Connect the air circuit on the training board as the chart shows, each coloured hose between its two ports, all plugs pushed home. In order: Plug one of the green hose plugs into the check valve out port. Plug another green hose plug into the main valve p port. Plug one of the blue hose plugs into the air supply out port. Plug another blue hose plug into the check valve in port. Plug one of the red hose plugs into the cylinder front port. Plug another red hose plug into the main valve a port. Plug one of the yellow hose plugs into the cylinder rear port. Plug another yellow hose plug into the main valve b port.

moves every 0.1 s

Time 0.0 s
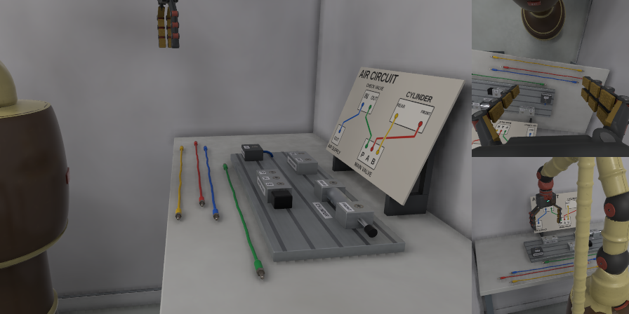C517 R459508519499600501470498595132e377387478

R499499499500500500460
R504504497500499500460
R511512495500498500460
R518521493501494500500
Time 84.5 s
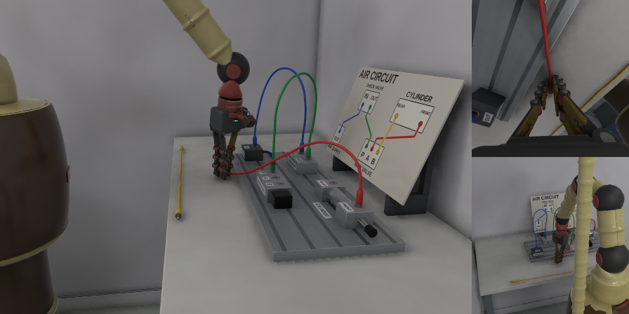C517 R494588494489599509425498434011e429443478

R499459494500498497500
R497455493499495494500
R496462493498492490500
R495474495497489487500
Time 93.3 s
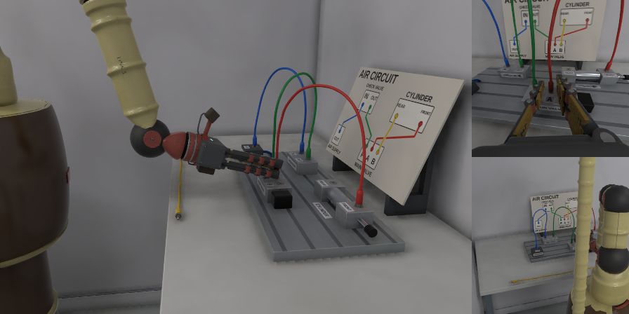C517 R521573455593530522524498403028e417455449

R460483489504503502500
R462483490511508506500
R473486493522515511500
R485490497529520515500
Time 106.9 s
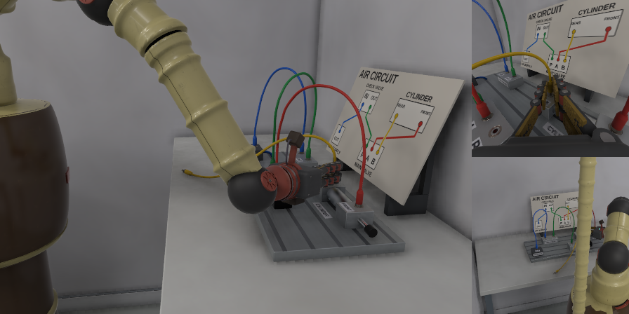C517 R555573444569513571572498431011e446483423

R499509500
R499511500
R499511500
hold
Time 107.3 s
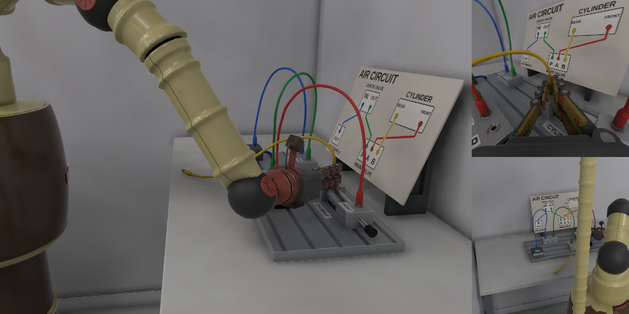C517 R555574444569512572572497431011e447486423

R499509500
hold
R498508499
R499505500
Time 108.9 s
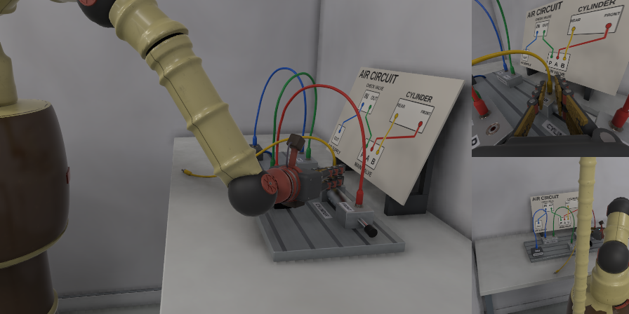C517 R556574444569514571572498431024e446484423

hold
R498497501
hold
R492496494
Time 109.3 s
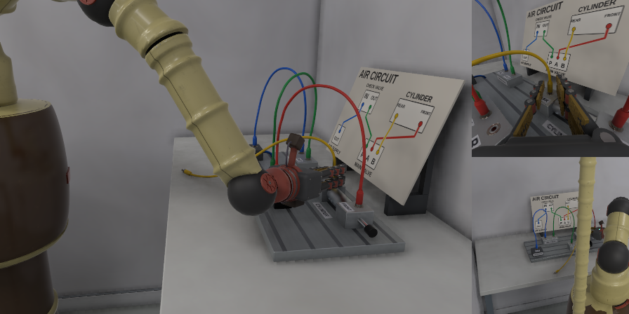C517 R556574444569514571572497431028e446483423

R483494485
R473491473
R466490465498501499500
R464488462489500495500
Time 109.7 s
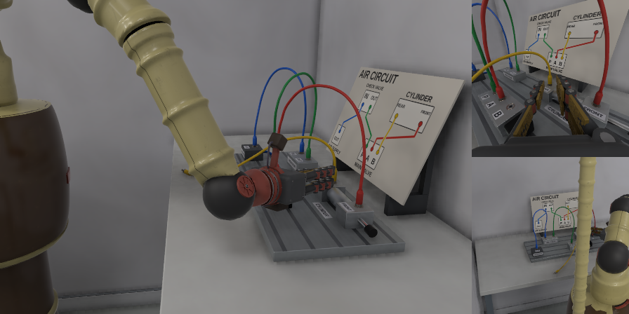C517 R544572433570515570571495430028e442478417

R465487465477498491500
R470486470468494488500
R472487474465491487500
R470488478464486487500
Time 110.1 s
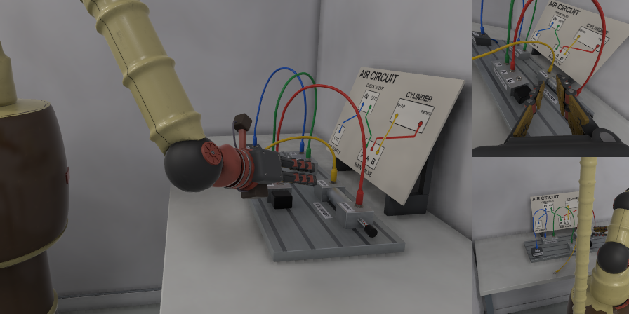C517 R532567421569532565572456446028e432463413

R464487482465482487500
R460486494466478488500
R460488507468475488500
R465489521471472488500
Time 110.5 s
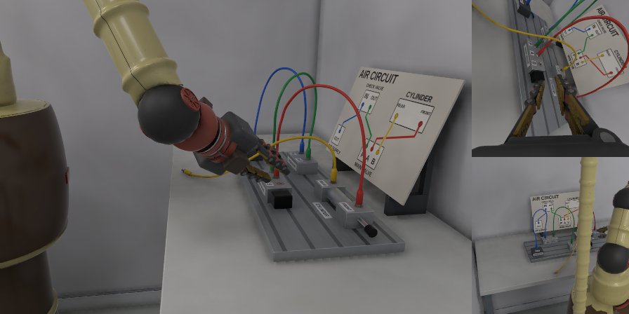C517 R519563419559549565572431487028e423448415

R471491529473470489500
R476493533475468489500
R479494534477467489500
R480496534479466488500
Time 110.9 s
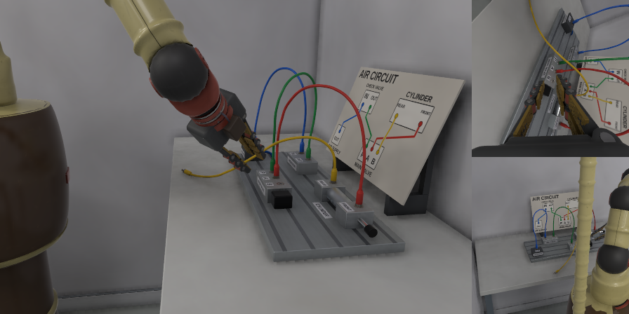C517 R509560431540564565554426540028e421438425

R481496534480465488500
R481496534481463487500
R480496534482462487500
R480496534483462487500
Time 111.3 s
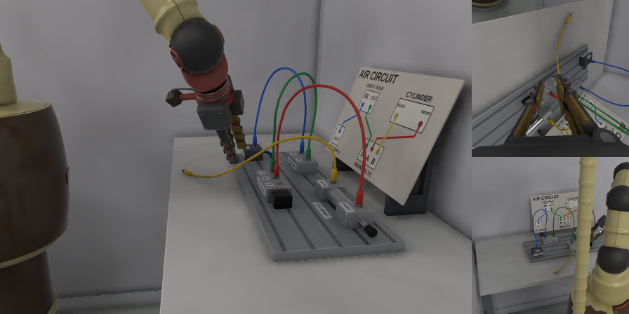C517 R500560446519578560506438578028e420432435

R480496534484461487500
R480497534486460487500
R480498534487460488500
R481498534488459488500
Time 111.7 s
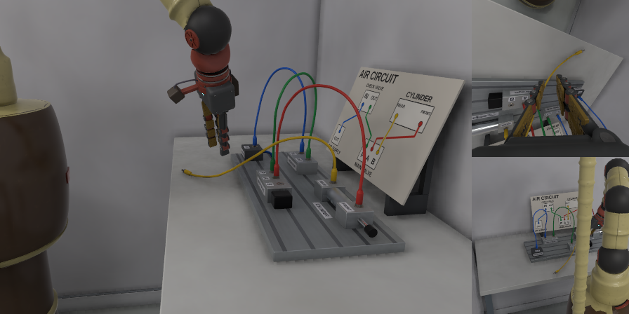C517 R494559458505586551458455579028e418427446

R482498533489458488500
R481500532490458488500
R482500532491458488500
R483500532492457488500
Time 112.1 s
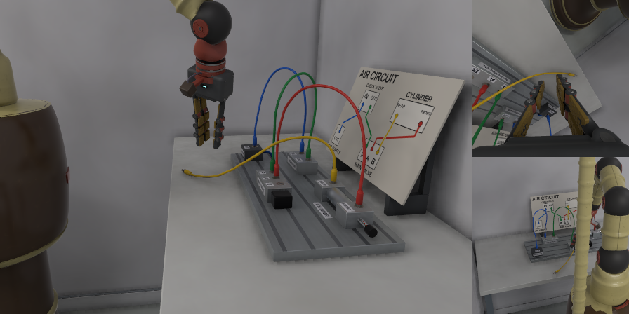C517 R486560473493594535410479539028e414423458

R483501531493455489500
R484502527493455490500
R486503523494455491500
R486505523495454491500
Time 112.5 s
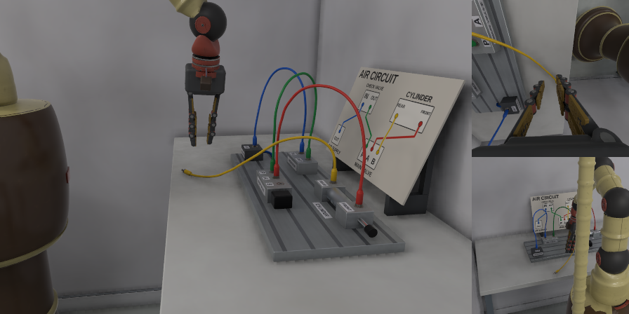C517 R480562483489597519403493479028e411421467

R486507525495454491500
R483514528496464493500
R481524530498479496500
R483529525499491499500
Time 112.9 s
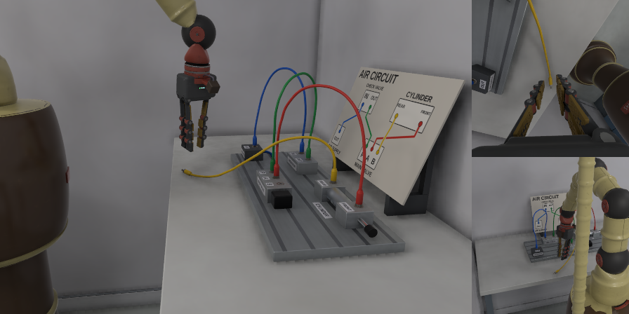C517 R474569494491599510420498440028e410422475

R488527516
R494518507
R497507501
hold
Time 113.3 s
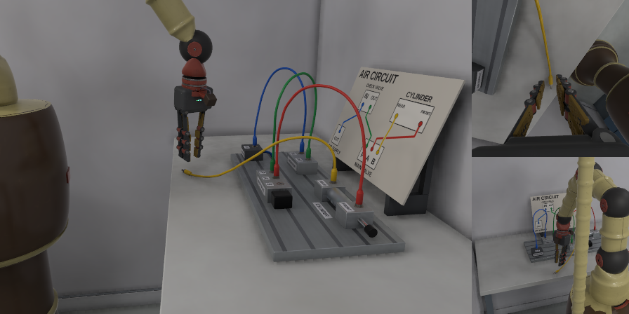C517 R472576498490599509421498439028e412426478

hold
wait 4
R499499499
hold
hold
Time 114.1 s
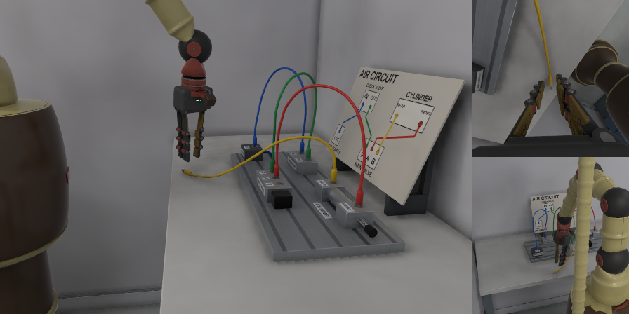C517 R472576497490599509421498439028e412426478

hold
R499505500
R497513501501499500500
R496519502
R496520503500499499500
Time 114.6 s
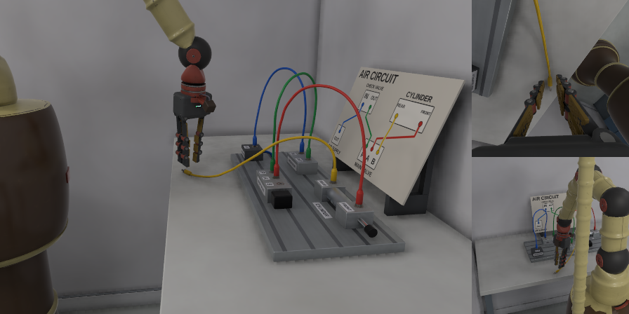C517 R471581498490599510421498438028e414429478

R497518503500499499500
R496515502
R498510501
R499506500
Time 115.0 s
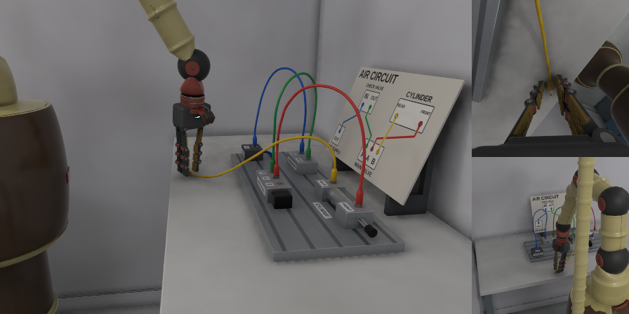C517 R470587499490599510422498438028e417433480

R499503499
hold
hold
hold
R500499499500500500472
